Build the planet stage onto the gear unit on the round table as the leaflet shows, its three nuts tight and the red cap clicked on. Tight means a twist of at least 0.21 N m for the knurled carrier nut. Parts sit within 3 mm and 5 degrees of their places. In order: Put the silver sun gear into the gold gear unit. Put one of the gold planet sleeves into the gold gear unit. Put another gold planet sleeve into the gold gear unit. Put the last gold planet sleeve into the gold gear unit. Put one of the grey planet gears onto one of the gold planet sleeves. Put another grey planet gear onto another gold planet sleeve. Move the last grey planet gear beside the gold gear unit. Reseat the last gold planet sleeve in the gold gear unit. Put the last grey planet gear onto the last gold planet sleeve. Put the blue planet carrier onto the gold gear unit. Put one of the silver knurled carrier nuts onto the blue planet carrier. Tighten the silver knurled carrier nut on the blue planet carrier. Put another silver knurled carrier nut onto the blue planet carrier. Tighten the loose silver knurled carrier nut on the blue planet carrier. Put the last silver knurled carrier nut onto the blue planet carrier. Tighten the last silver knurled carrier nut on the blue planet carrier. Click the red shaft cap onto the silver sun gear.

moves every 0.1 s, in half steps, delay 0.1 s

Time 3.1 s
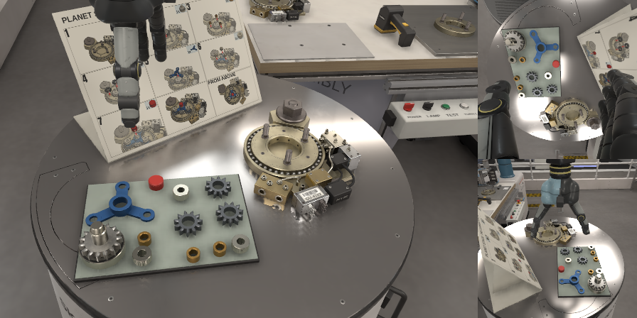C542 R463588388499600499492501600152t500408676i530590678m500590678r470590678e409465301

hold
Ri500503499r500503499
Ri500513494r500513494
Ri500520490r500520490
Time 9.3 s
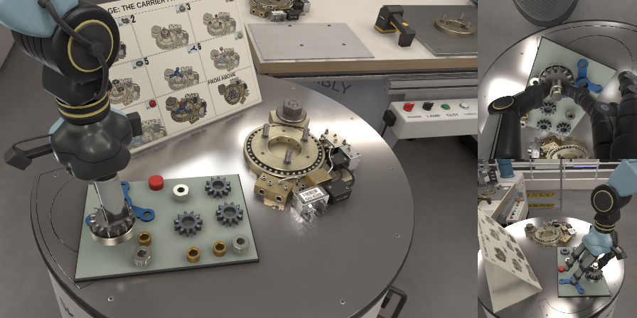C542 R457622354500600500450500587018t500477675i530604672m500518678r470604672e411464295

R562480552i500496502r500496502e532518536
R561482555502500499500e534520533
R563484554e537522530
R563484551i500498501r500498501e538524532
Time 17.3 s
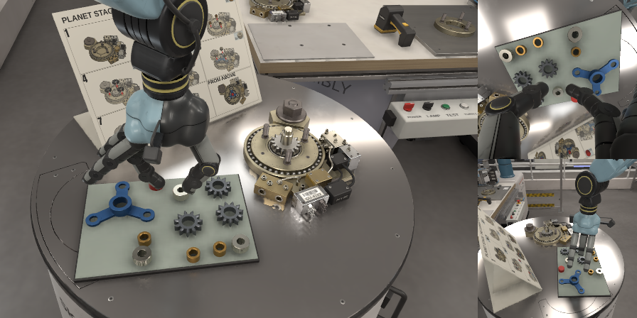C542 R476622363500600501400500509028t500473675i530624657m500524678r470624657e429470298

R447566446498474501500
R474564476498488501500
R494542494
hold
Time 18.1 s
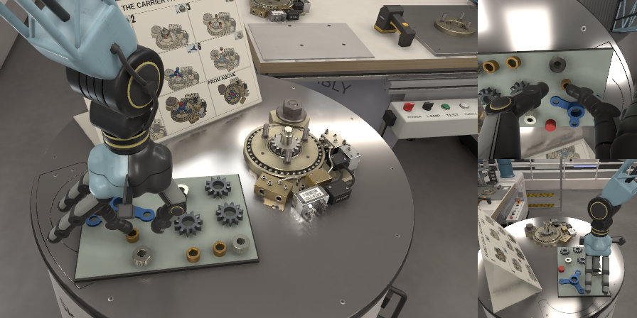C542 R466635354500600500400500492028t500473675i530624657m500525678r470624657e431471297

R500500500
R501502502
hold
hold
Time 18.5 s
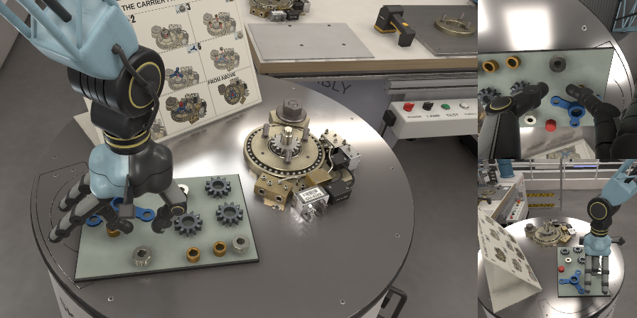C542 R466635354500600500400500492028t500473675i530624657m500525678r470624657e431471297

hold
R500480500
R500460500
R499438498
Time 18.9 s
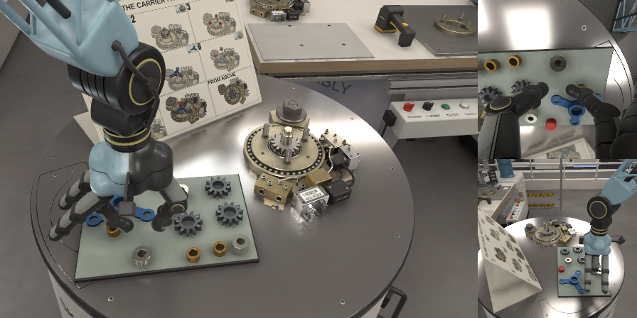C542 R466633355500600500400500492028t500473675i530624657m500525678r470624657e430471297

R499432498
R500436500
R500450500
R500470500
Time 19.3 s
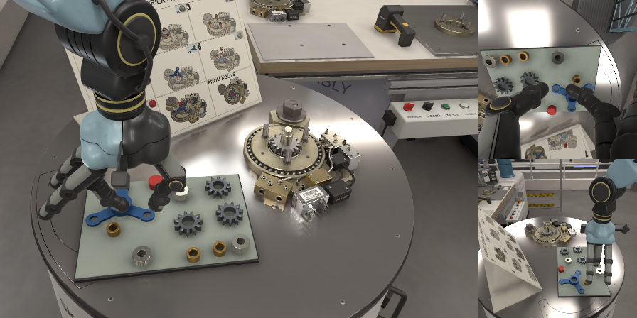C542 R466620354500600500400500492028t500473675i530624657m500525678r470624657e422466290

hold
hold
hold
hold
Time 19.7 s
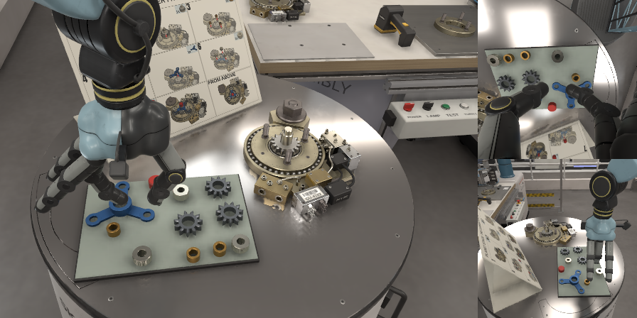C542 R466618354500600500400500492028t500473675i530624657m500525678r470624657e419465288

R476502507500492500500
R451508513500482500500
R435540517500476500500
R436574516500478500500e523516542
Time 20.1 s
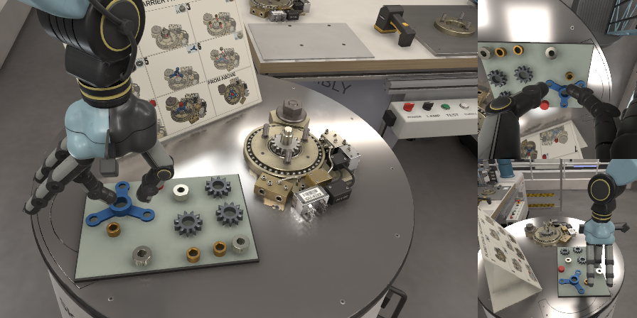C542 R460619356500600500401500484028t500473675i530625657m500525678r470624657e418465289

R457588512500484500500e538522554
R477574506
R493540500
R498514497
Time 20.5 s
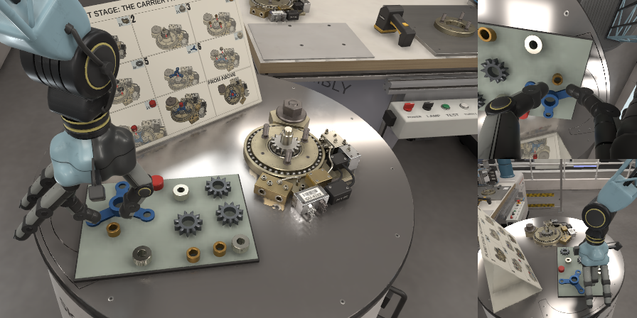C542 R452635358500600500403500475028t500473675i530625657m500525678r470625657e424469298

R500500500
hold
hold
R502504499500498500500
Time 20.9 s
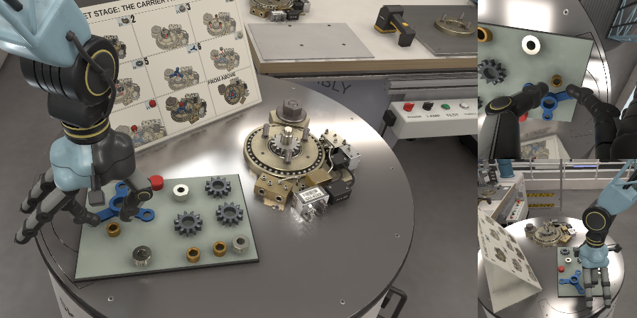C542 R452635358500600500403500475028t500473675i530625657m500525678r470625657e426469299

R499508498
R499512498
R500512500
R500512500
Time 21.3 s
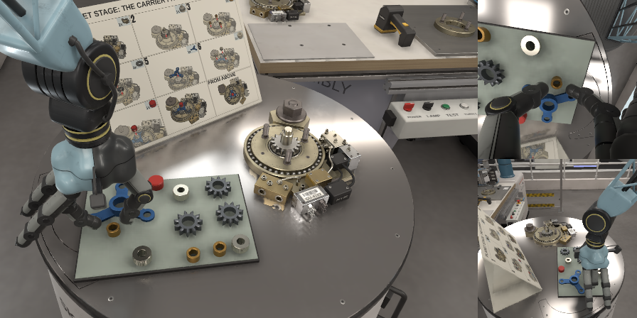C542 R452637358500600500403500474028t500473675i530625657m500525678r470625657e427470300

R500512500
R500512500
R500512500
R500512500
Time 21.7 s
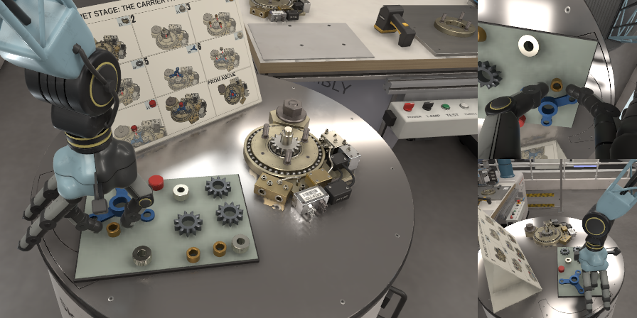C542 R452640358500600500403500474028t500473675i530625657m500525678r470625657e428471302

R500512500
R502512499
R502510499
R500500500
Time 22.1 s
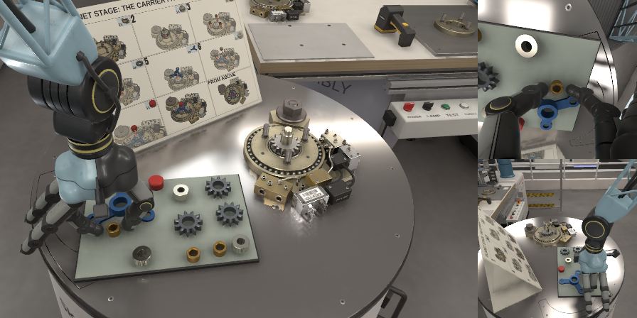C542 R452642358500600500403500474028t500473675i530625657m500525678r470625657e430472304

hold
hold
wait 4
R501500497t500503500m500496500
Rt500504500
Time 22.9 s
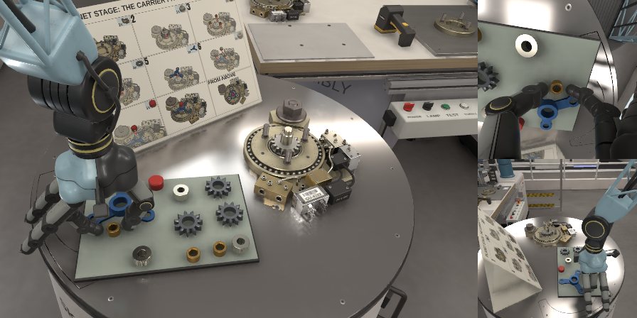C542 R452642358500600500403500474028t500473675i530625657m500524678r470625657e430472304

Rm500495500
Rt500504500m500495500
Rt500504500
Rt500501500m500498500
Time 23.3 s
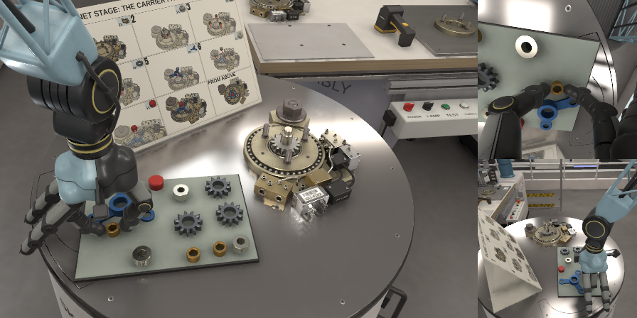C542 R452642358500600500403500474020t500477676i530625657m500520678r470625657e430472303

Rt500510496i500496503m500483493r500496503
Rt500519492i500493506m500470485r500493506
R503482501t500521490i500493506m500467483r500493506
R504454502t500521491i500492506m500468484r500492506
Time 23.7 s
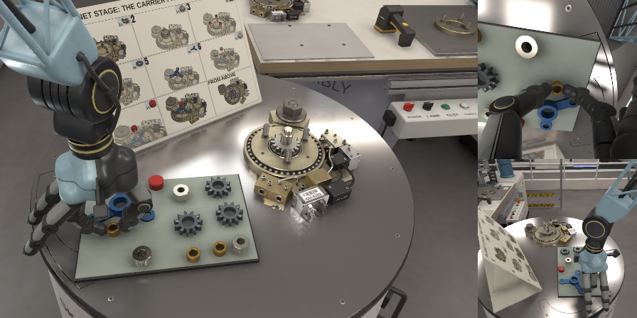C542 R452642358500600500403500474016t500479675i530620661m500518677r470620661e430472304

R526436524500494500500t500521491i500492506m500468484r500492506
R552436552500486500500t500521491i500492506m500467483r500492506
R578450577500480500500i500492505r500492505
R591464588500478500500i500492505r500492505
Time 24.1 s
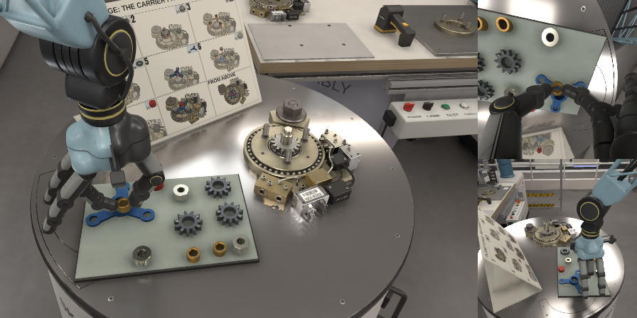C542 R459630365500600500405500468015t500479675i530611668m500518677r470611668e427470298

R592476590500478500500i500492505r500492505
R593482592500478500500i500492504r500492504
R594488593500478500500e563548544
R594490593502478499500
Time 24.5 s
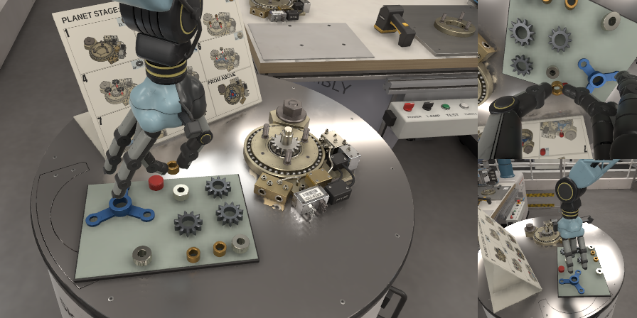C542 R478625383499600499411499454015t500479675i530600674m500518677r470600674e440477304

R593492592502478499500i500495502r500495502
R593494592501478497500
R593498592502476496500
R592502595503476498500
